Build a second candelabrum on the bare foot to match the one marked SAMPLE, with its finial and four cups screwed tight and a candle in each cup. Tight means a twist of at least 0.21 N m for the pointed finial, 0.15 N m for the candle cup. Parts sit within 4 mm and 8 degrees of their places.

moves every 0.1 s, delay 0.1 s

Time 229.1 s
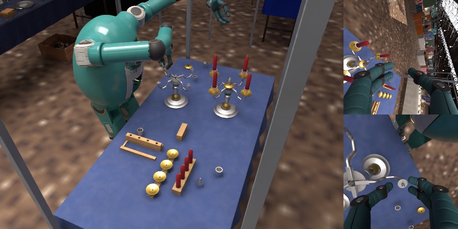C542 R489730623494600506439492579033t500474645i512525646m488525646e482662546 L570651606549542423501412453030t500524645i512477647m488477646e508655711

hold
Rt500499501
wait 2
Lt500503501i500497501m500498501
Lt500515504i500485503m500485504
Lt500529505i500472504m500472504
Lt500542500i500458500m500458500
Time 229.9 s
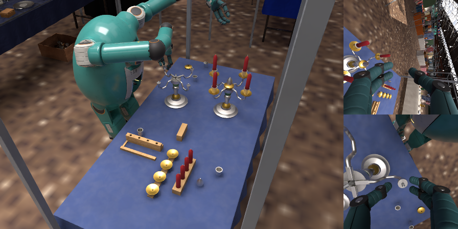C542 R489730623494600506439492579036t500472646i512526646m488526646e482662546 L570651606549542423501412453037t500528647i512473648m488474648e508655711

Lt500537497i500462497m500462497
Lt500522496
Lt500512497i500488497m500488497
Lt500506498
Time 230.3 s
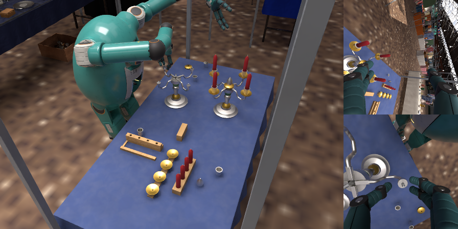C542 R489730623494600506439492579036t500472646i512526646m488526646e482662546 L570651606549542423501412453124t500571647i512430648m488430648e508655711

hold
R500498500 Lt500491500i500508500m500508500
R500495500 Lt500487500i500512500m500512500
R500489500 Lm500511500
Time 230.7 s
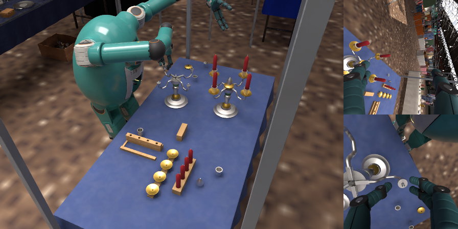C542 R489730623494600506439492579036t500472646i512526646m488526646e482662546 L570651606549542423501412453126t500574646i512428647m488428647e508655711

R500481500 Lt500491499i500509499m500510499
R500478496500499500500 Lt500493499i500510499m500511499
R500479489500498500500 Lt500494500i500510500m500511500
R499484477500496500500t500503499i500499500m500499500 Lt500494500i500511500m500512500
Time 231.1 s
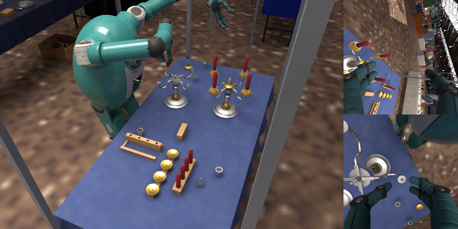C542 R489723622494600506439492578036t500472646i512526646m488526646e481658545 L570651606549542423501412453100t500560646i512443647m488443647e508655711

R498491464500493500500t500511497i500493498m500492498 Lt500493500i500512498m500513496
R497498454500490500500t500503499i500498500m500498500 Lt500492500i500511495m500512493
R497500448500489500500t500511497i500492498m500492498 Lt500492500i500511490m500506495
R498500445499489500500t500497501i500501501m500501501 Lt500492498i500506493m500504493
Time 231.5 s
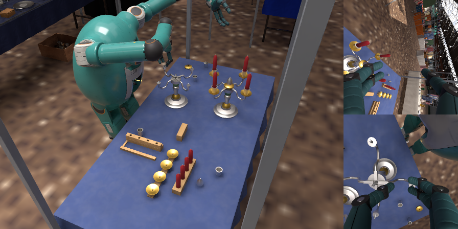C542 R489718608494600505431492572026t500479644i512522645m488522646e479656531 L570651606549542423501412453077t500552646i512457645m488459643e508655711

R498501446499489501500i500501501 Lt500491495i500503495
R498501445499489501500t500494502 Lt500491491
R499501444499489500500 Lt500495498i500502498m500503498
R498500443499489500500m500501500 Lt500493504i500507498m500507499
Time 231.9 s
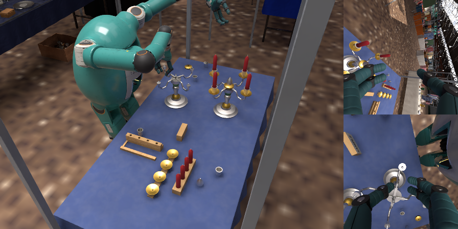C542 R488718584493600504420492560028t500477645i512522646m488522646e470658510 L570651606549542423501412453061t500541641i512463637m488463637e508655711

R497500444500488501500 Lt500500499i500500499m500500501
R497501445500488501500 Lt500497497i500501500m500501500
R497502446499489500500 Lt500493495i500503500m500503500
R497501448499489500500 Lt500501496i500498501m500498500
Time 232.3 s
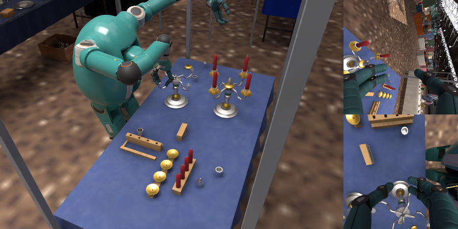C542 R487719559492600503411492545030t500476645i512523646m488523646e456659492 L570651606549542423501412453054t500537640i512466636m488466637e508655711

R497500448499489500500
R497500447499489500500
R498501445500489500500 Lt500502499i500498500
R498501444500488500500
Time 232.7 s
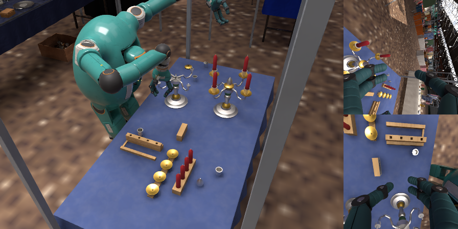C542 R486719536492600501405492529030t500476645i512523646m488523646e440660480 L570651606549542423501412453055t500537636i512465637m488465637e508655711

R497500444499488500500 Lm500499500
R497500444499489500500
R497501445499489500500
R498501445499488500500
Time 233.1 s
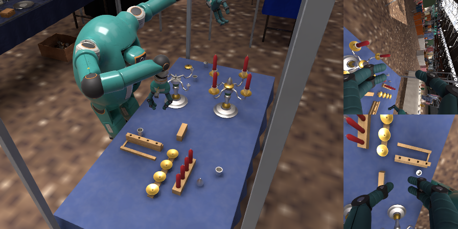C542 R485719511492600500401492513030t500476645i512523646m488523646e425660474 L570651606549542423501412453057t500538636i512464637m488464637e508655711

R498501444499488500500
R498501448500489500500e483496497
R497500452500490500500
R498499461499492500500
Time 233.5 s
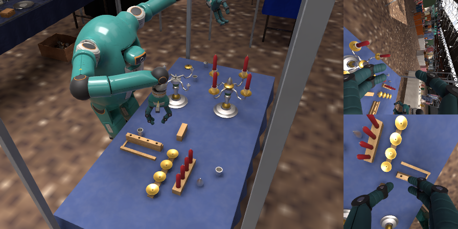C542 R484720487492600498400492496030t500476645i512523646m488523646e416659471 L570651606549542423501412453057t500538636i512464637m488464637e508655711

R499499474499494500500
R500500487
R500500495
hold
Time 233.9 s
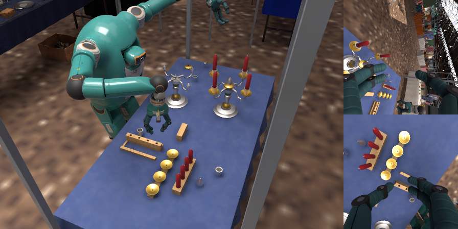C542 R483719475492600498401492487030t500476645i512523646m488523646e413659471 L570651606549542423501412453057t500538636i512464637m488464637e508655711

hold
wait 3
R500501501
hold
hold
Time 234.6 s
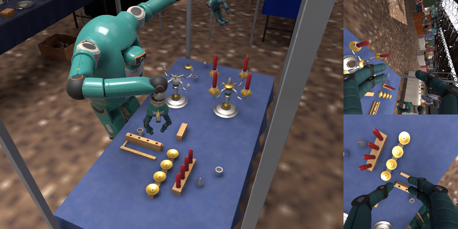C542 R483720475492600497401492487030t500476645i512523646m488523646e413659471 L570651606549542423501412453057t500538636i512464637m488464637e508655711

hold
B498499504
B494497516
B488494533
B482491549
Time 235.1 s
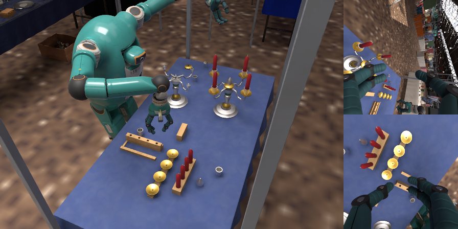C542 R486720477492600497402492484030t500476645i512523646m488523646e415659471 L568651610551542425503412453057t500538636i512464637m488464637e504656713

B477488560
B475486565
B475486564
B478488559
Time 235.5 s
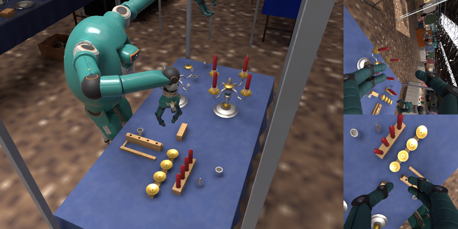C542 R497719490493600495406492466030t500476645i512523646m488523646e427659471 L553651636564542435511412454057t500538636i512464637m488464637e475655724

B482491548
B488493535
B494497517
hold
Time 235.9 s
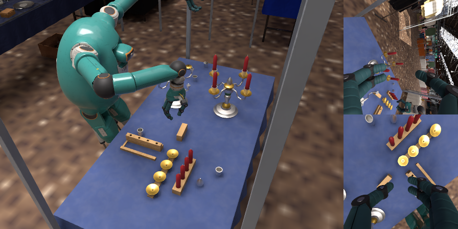C542 R503719500494600495411492454030t500476645i512523646m488523646e439659473 L540651653572541444517412456057t500538636i512464637m488464636e448655730

R502501500
hold
hold
hold
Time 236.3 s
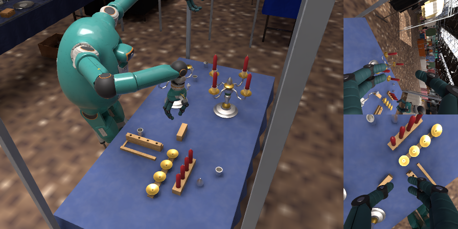C542 R504720501494600495411492454030t500476645i512523646m488523646e439659473 L541651653572542444517412456057t500538636i512464637m488464636e447655731

hold
hold
L500505503501501501500
L498512506503502502500
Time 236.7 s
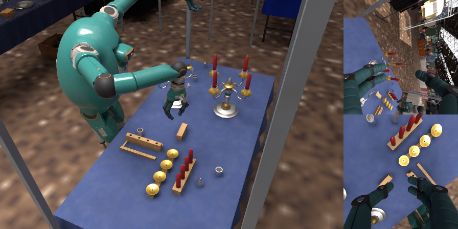C542 R504720500494600495411492454030t500476645i512523646m488523646e439659473 L541651653572542444517412456057t500538636i512464637m488464636e447655731

L497525511506503504500
L496536515509504506500
L496545518511505508500
L495548519512506509500
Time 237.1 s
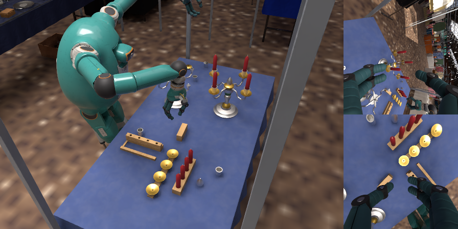C542 R504720500494600495411492454030t500476645i512523646m488523646e439659473 L539664658565552446520418446057t500538636i512464637m488464636e444657732

L495550520512507509500
L494549519512506509500
L494550519512506509500
L495550519512506509500
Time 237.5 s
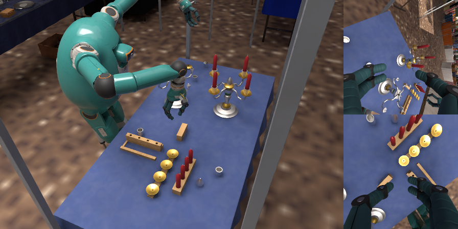C542 R504720500494600495411492454030t500476645i512523646m488523646e439659473 L536686667552570451525433430057t500538636i512464637m488464636e443660733

L495550518512506509500
L496551518513506509500
L496552518513507509500
L496551518512506509500e510510495
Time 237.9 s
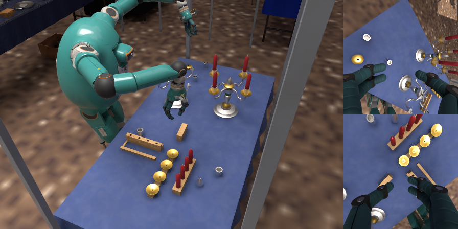C542 R504720500494600495411492454030t500476645i512523646m488523646e439659473 L534709675537584461525450417057t500538636i512464637m488464636e446665733

L496550519512506509500
L496548519513506508500
L496550518513506509500
L496551518512506509500
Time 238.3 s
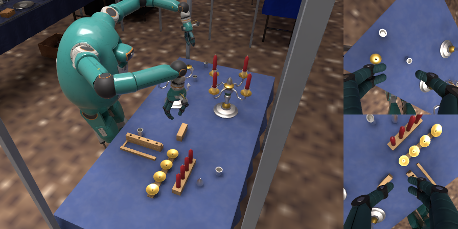C542 R504720500494600495411492454030t500476645i512523646m488523646e439659473 L531731683522594474522469407057t500538636i512464637m488464636e450671730

L495549519512506508500
L495544518511505507500
L497538516510505507500
L497534514509504506500
